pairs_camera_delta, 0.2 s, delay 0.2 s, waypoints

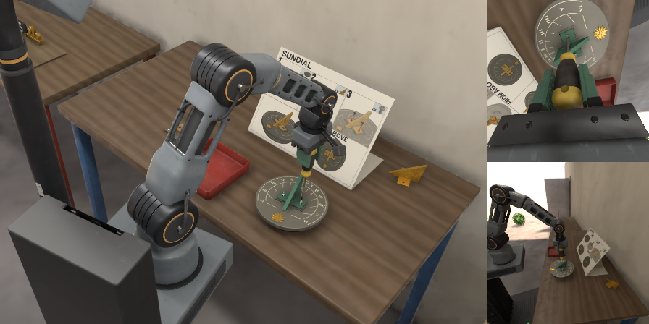R 171 -13 1387, -3 74 67, -71 46 -54, 31. Base. Camera 1982, 3 -74 -67

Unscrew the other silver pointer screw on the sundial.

position x=-1 y=+6 z=+5 rotation rx=-0.5 ry=+13.4 rz=+12.1 grip=-31 | base forward=+0 left=+0 turn_left=+0.0
